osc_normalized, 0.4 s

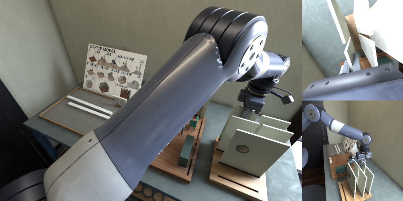R 599 -330 211, 0 0 -100, -100 5 1, 5. Base. Camera 62 -156 660, 71 28 -65, 37 -93 1

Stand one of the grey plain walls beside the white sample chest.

[0.001, 0.023, 0.333, 0.000, 0.006, 0.015, 1.00, 0.000, 0.000, 0.000]
